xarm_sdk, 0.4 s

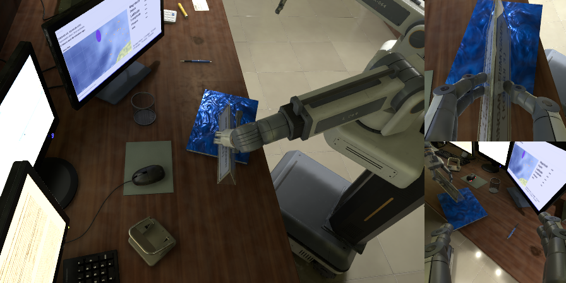R 586 -32 334, 23 81 -54, 97 -14 21, 126, tips 0 -75 146, 12 74 147, -12 74 147. L 380 427 100, 41 -41 -82, -80 -59 -11, 24, tips 0 20 145, 12 -19 146, -12 -22 147. Camera 110 1001 919, 30 -52 -80, -79 -60 10
right.set_servo_cartesian([586.1, -32.3, 334.0, 158.9, -54.8, 99.5])
right.set_gripper_position(850)
right.move_thumb(0.0, -74.9, 145.6)
right.move_index(11.5, 73.6, 146.7)
right.move_middle(-11.5, 73.6, 146.7)
left.set_servo_cartesian([379.7, 426.9, 100.3, -172.7, -34.5, -58.1])
left.set_gripper_position(159)
left.move_thumb(0.0, 19.9, 144.7)
left.move_index(11.5, -19.1, 146.2)
left.move_middle(-11.5, -22.3, 146.6)

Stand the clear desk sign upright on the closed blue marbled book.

right.set_servo_cartesian([586.1, -32.4, 334.0, 158.8, -54.8, 99.6])
left.set_servo_cartesian([441.4, 349.9, 100.3, -172.3, -34.7, -68.4])
left.set_gripper_position(58)
left.move_thumb(0.0, -5.5, 132.8)
left.move_index(11.5, -0.7, 139.0)
left.move_middle(-11.5, -1.2, 138.9)
